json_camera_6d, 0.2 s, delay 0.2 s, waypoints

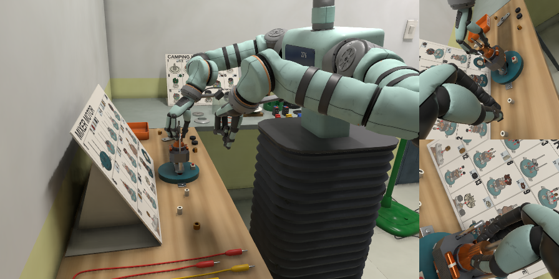R -91 -12 913, -4 94 35, -76 20 -62, 15, tips 13 25 105, 20 51 106, 6 53 106. L 41 8 714, -4 93 37, 65 30 -70, 0, tips 11 -35 105, 14 -43 106, 5 -37 60. Base. Camera 452, 4 -93 -36
{"right": {"position": [-0.091, -0.012, 0.913], "rotation": [0.652, 0.292, -0.700, -0.757, 0.201, -0.621], "gripper": 0.015, "thumb": [0.013, 0.025, 0.105], "index": [0.020, 0.051, 0.106], "middle": [0.006, 0.053, 0.106]}, "left": {"position": [0.041, 0.008, 0.714], "rotation": [0.762, -0.212, 0.611, 0.646, 0.302, -0.701], "gripper": 0.000, "thumb": [0.011, -0.035, 0.105], "index": [0.014, -0.043, 0.106], "middle": [0.005, -0.037, 0.060]}, "base": [0.000, 0.000, 0.000]}

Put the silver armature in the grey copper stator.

{"right": {"position": [-0.092, -0.006, 0.915], "rotation": [0.647, 0.301, -0.701, -0.762, 0.209, -0.613], "gripper": 0.000, "thumb": [0.014, 0.039, 0.100], "index": [0.018, 0.044, 0.104], "middle": [0.005, 0.045, 0.103]}, "left": {"position": [0.041, 0.008, 0.714], "rotation": [0.762, -0.212, 0.611, 0.646, 0.302, -0.701], "gripper": 0.000, "thumb": [0.013, -0.040, 0.104], "index": [0.015, -0.039, 0.104], "middle": [0.005, -0.037, 0.060]}, "base": [0.000, 0.000, 0.000]}
